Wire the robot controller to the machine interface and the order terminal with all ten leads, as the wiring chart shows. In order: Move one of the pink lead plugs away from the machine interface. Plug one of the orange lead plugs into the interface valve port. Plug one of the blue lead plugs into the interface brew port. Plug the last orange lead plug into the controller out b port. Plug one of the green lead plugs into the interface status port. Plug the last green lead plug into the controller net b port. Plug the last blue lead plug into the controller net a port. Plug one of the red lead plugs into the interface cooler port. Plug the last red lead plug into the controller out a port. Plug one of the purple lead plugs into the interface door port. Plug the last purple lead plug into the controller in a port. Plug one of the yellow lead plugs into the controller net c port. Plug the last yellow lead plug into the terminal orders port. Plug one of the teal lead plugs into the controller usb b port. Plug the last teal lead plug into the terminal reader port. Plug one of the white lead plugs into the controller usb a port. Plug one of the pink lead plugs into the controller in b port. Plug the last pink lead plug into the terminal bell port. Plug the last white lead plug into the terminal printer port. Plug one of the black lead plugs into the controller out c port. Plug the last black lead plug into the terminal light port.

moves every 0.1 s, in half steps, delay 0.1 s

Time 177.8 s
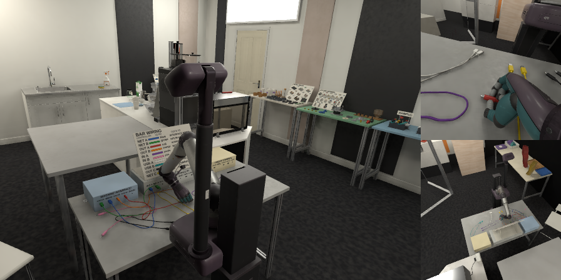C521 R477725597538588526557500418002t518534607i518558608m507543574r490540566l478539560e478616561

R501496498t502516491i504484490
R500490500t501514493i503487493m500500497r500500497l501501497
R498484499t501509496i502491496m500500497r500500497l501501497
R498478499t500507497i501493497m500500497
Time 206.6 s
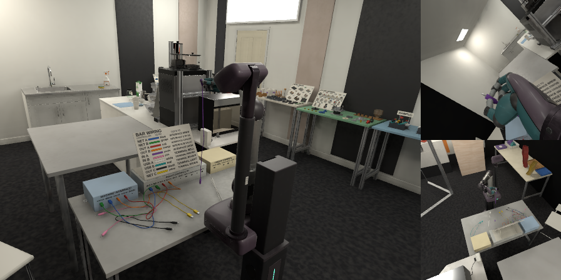C521 R487551607408500462462500592000t519536607i519556608m506545562r490543555l478542551e545562513

R463564476
R432562466
R405566458t501510495i501490494
R392576452t501511494i501489493
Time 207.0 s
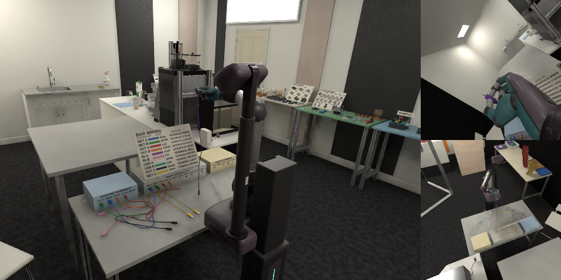C521 R476563602408500460460500592000t519536607i519556608m506545562r490543555l478542551e548562510

R386584447501500498500t501513493i502487492
R387588443t501515491i503486491
R389586444502500496500t502516490i504485490
R392586448t502517490i503484489
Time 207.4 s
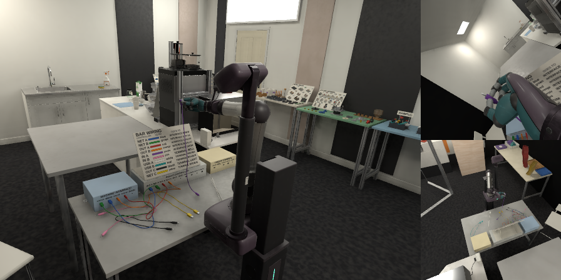C521 R456578592408501460460500592000t519536607i519556608m506545562r490543555l478542551e550563509

R391588450502500496500
R392594448500500496500
R397602450501502494500
R406608454502504490500
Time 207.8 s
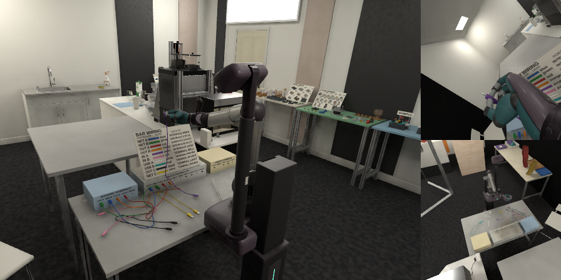C521 R436595583409503460460500591000t519536607i518556608m506545562r490543555l478542551e544562514

R418610462501508487500
R427614466501512483500
R437620469501518478500
R451612473502518477500
